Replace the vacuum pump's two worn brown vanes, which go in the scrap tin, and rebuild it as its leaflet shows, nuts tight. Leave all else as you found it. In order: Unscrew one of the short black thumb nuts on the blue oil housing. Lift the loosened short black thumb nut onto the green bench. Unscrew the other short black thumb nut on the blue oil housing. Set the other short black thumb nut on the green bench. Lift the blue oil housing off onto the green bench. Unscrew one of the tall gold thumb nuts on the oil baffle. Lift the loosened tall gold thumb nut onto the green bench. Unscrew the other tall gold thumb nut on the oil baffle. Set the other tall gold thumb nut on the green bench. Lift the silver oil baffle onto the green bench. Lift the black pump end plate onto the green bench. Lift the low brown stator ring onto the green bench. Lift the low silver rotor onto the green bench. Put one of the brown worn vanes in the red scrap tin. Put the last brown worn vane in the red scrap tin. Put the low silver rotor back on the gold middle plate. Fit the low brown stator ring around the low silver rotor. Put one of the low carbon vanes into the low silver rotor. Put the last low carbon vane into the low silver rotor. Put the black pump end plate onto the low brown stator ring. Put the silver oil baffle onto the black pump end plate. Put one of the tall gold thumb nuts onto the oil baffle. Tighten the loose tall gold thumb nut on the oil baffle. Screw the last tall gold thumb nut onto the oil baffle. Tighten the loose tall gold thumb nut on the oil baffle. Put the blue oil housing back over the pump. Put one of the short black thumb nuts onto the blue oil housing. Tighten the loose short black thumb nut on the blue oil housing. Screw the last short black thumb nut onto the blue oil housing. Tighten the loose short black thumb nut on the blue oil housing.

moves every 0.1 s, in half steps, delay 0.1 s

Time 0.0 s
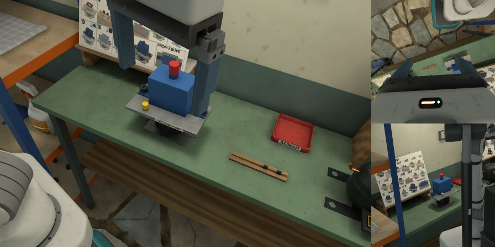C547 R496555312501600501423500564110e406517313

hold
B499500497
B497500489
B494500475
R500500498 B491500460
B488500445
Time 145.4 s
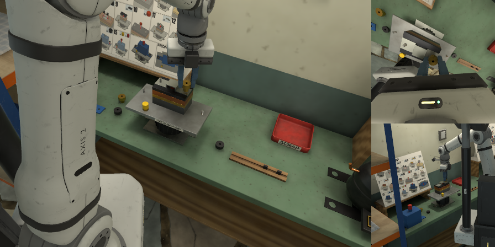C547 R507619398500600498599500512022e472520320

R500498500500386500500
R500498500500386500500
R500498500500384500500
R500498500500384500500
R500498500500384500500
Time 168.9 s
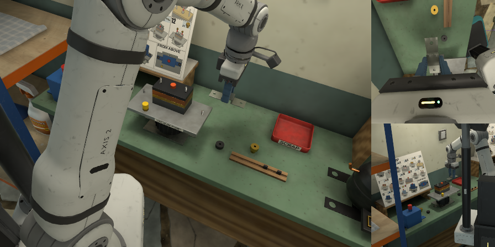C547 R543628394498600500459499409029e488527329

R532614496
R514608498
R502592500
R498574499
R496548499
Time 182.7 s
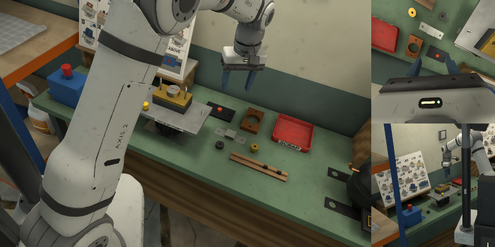C547 R546626404500600501401500483061e492531336

R384456489499424502500
R381466487498424500500
R387484488498426500500
R398502487500432502500
R420524494500448502500
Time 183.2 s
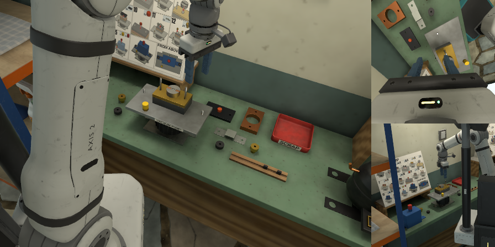C547 R516616402500600501435500424055e475522325

R444538498500464502500
R471548499498480500500
R489552499
R498538499
R500522498500500502500
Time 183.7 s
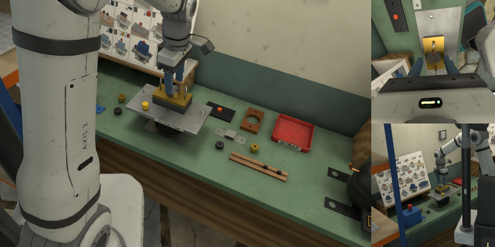C547 R503626402499600500460500409055e471522325

R500508500
R498504500500500500477
R498502500
hold
hold
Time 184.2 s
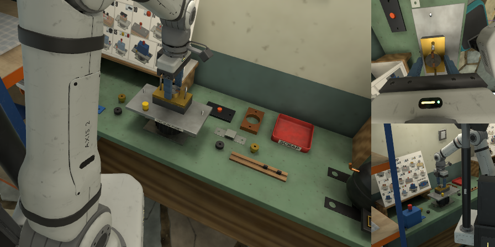C547 R503629402498600500460499408054e472522326

hold
hold
hold
R500500500500500500492
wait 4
R502488500
R501476498
R501468498
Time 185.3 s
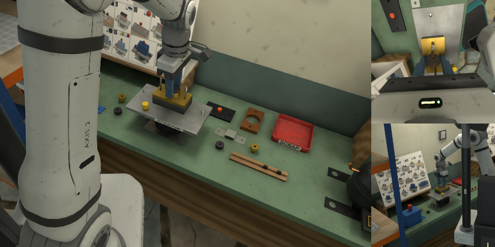C547 R503629402498600500460499409039e472522326

R502466500
R497458503500504500500
R487454507500510500500
R471456516500520500500
R457468525500532500500
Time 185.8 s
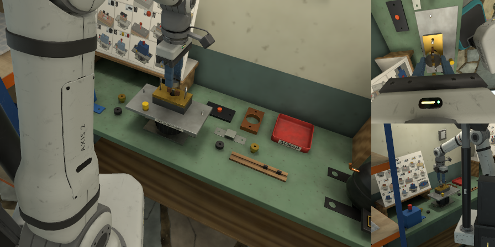C547 R502619402499600500457500410039e470521322

R435484535500550500500
R418504542500564500500
R408526550500570500500
R407544555500574502500
R409556554500574502500
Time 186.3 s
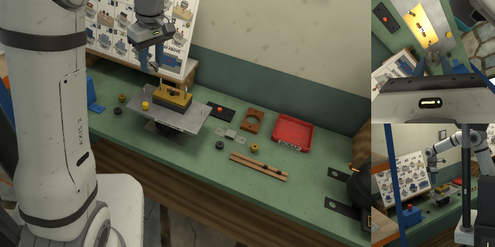C547 R484617411500600501420500440039e466522327

R411564554502572501500
R415572548502568501500
R421578545500566502500
R423584545500562500500
R427590546500556500500
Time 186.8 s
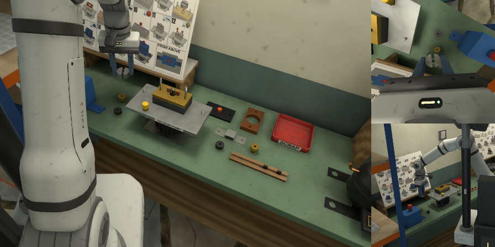C547 R460635423500600501400500500039e459529343

R438594539502548501500
R454594528502538501500
R471578518502524501500
R486560510500512500500
R494536501500506500500
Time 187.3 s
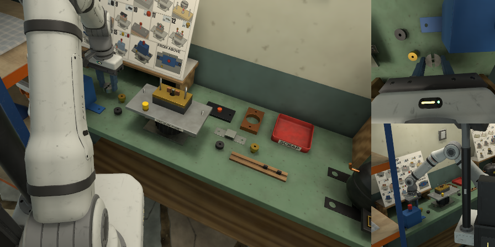C547 R445658431500600501407500538039e452541360

R498520500
R498508500
R500504500500500500515
R500502500500500500513
hold
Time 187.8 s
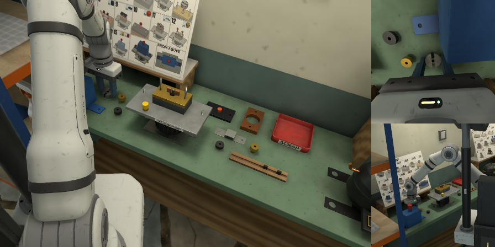C547 R444663431500600501409500540039e452544363

R500500500
hold
hold
R500480500
R502460500500498500497
R511436493500490500507
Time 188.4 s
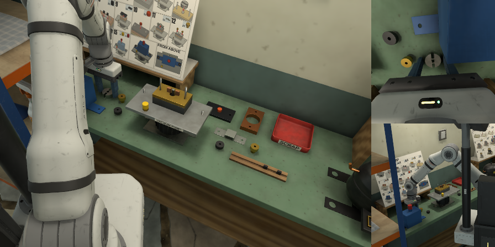C547 R444663431500600501409500540052e452543362

R527424483500480500493
R550412471500466500500
R572410459500452500488
R585416453500442500500
R588422449500436500494
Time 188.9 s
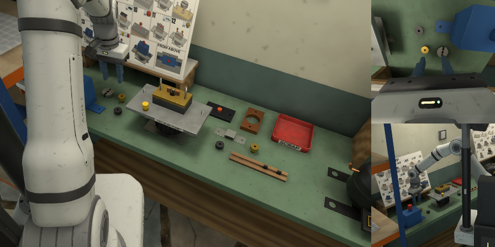C547 R454642426500600502401499517037e457532349

R592426448498432499500
R594428447498430499495
R595434445500428498500
R597440444500426500494
R599450442500426498500
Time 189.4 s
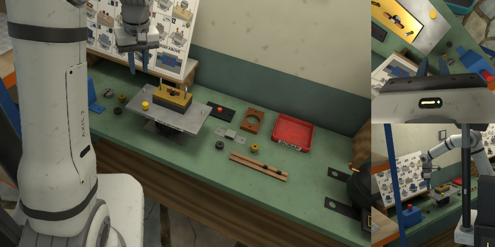C547 R479623413499600502410500457026e465523330

R599462444500426498500
R590478450498434499500
R576496460498446499500
R552520476500464498500
R528536489500480498500
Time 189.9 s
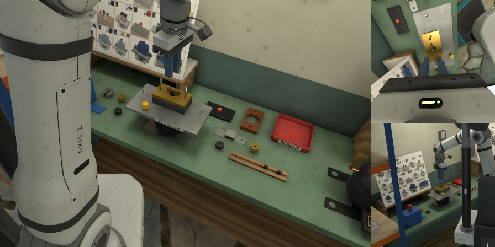C547 R503614401498600501451499413020e470520320

R511538495
R503530497500498500500
R500516498
R500506500
hold
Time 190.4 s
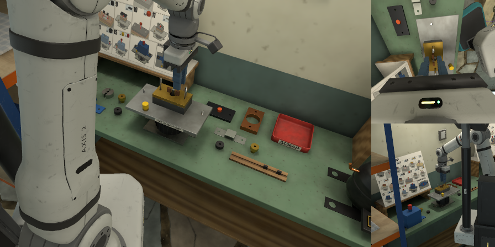C547 R507622400498600501459500409020e472521322

hold
hold
R500514500
R500526500
R501528498
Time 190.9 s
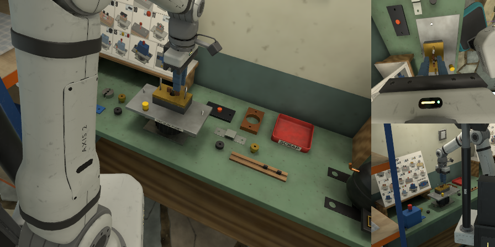C547 R507624400498600501459500409020e472521322

R501518498
R500510498500502500500
R500506500
hold
hold
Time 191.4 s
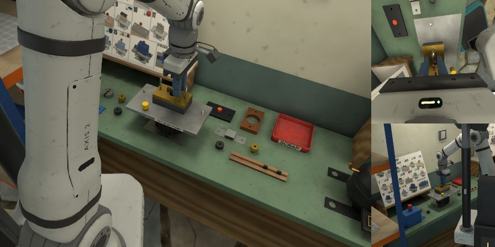C547 R507628400498600500459500409020e473522324

R500498500500500500480
hold
R500500500
hold
hold
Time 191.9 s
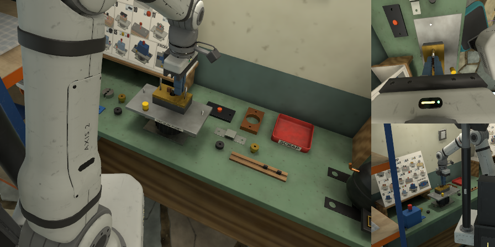C547 R507628400498600500458500409005e473522324

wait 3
R498482500
R498462500
R504440501
R515428500
R532432498
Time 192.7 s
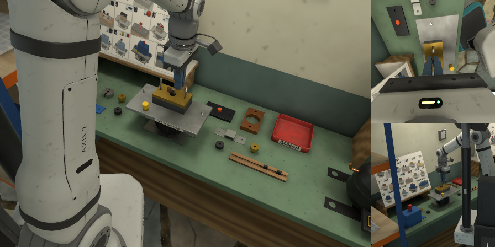C547 R507621400498600501459500409005e472521321

R554446494
R590468496
R619488496
R632510493
R633524489500498498500
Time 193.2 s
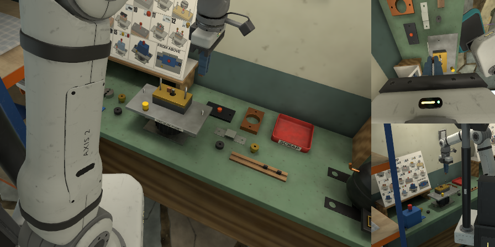C547 R526609399498600500459499409005e477522322

R629534488
R625540489
R623548487
R621554488
R621558488
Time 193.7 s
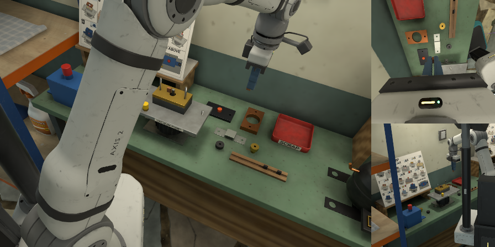C547 R559618396498600500459499409005e495530331

R621560490
R617564491
R613568492
R606574494
R594578495
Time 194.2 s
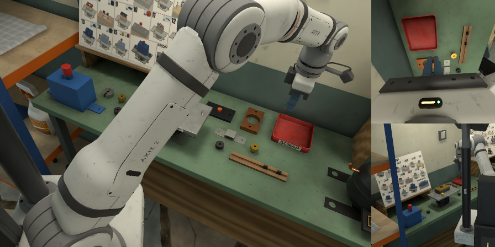C547 R591634393498600500459499409005e517547338

R565576498
R539568500
R515550502
R502534501
R498518500
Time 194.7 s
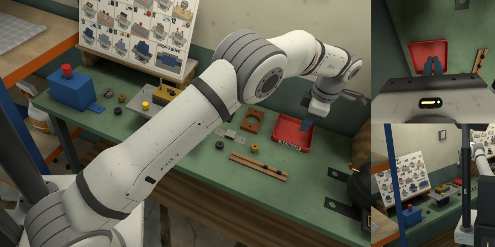C547 R606652392498600500459499409005e530563342

R498508499
hold
hold
R500498500
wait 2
R500512498
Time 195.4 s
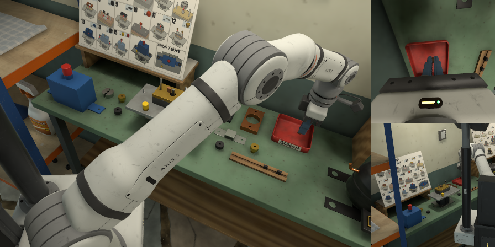C547 R606654392498600500459500409005e530563342

R500524498
R500530498
R498528499
R498520500
R500512500
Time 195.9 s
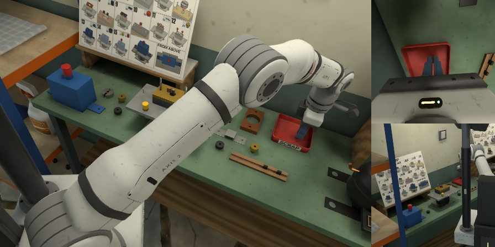C547 R606660391498600500459500409005e531565342

hold
R500502500500500500515
hold
hold
hold
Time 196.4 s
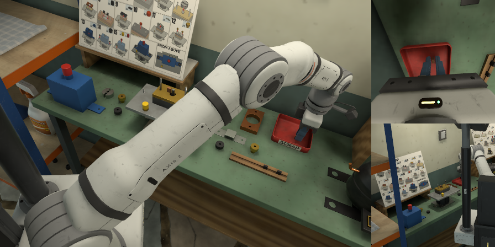C547 R606661392498600500459500409016e532566343

hold
hold
R494482500
R484466502
R462450506
R438444508
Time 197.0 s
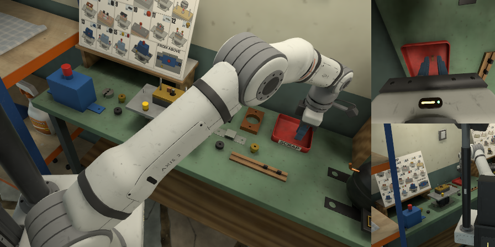C547 R605658392498600500459500409020e530563342

R416436509
R400436511
R392436513
R387438510
R385442509
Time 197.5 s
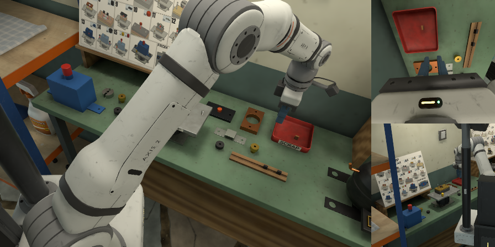C547 R582642394499600500459500409020e514545339

R383446511
R382446514
R382444514
R382446514
R382452516
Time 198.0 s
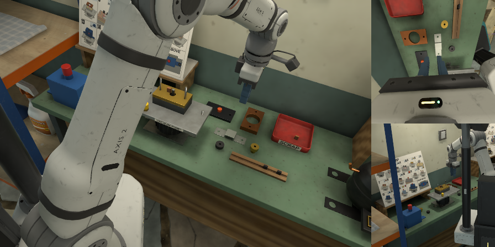C547 R551627397499600500459500409020e493530332

R378460517
R374464516
R374470516
R378476515
R392488513
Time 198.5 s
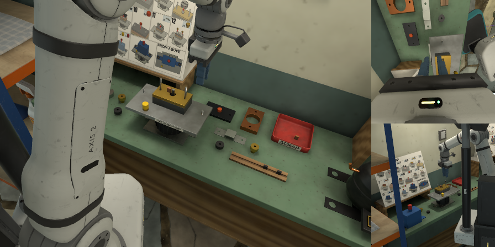C547 R519617401499600500459500409020e476522324

R411500508
R439518505
R466530505
R486532503
R497526503
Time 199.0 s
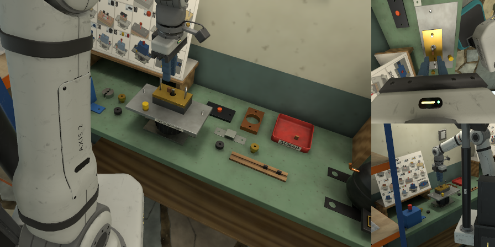C547 R499619403499600500459500409020e469521322

R500516500
hold
hold
R500500502
hold
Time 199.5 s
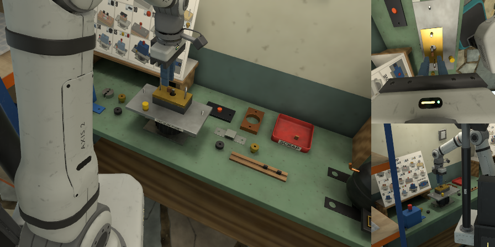C547 R499622403498600500459499409020e470521323

hold
hold
R502514500
R502530500
R502530501
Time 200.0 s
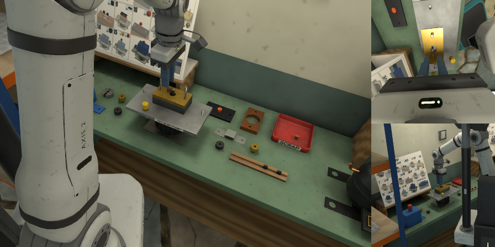C547 R499624404498600500459500409020e470521324

R502520500
R500510500
hold
R500500500
R500500498500500500480
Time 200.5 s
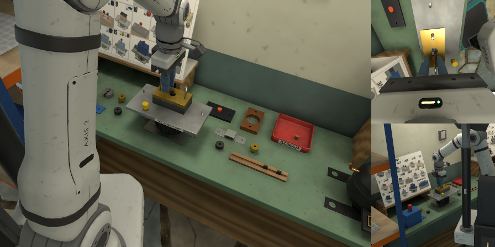C547 R499628404498600500459499409020e471522326

hold
hold
hold
hold
hold
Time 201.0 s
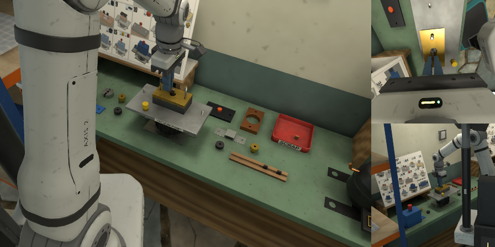C547 R499628404498600500459499409005e471522326

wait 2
R502482501
R504462501
R510446498
R519444495
R542450495
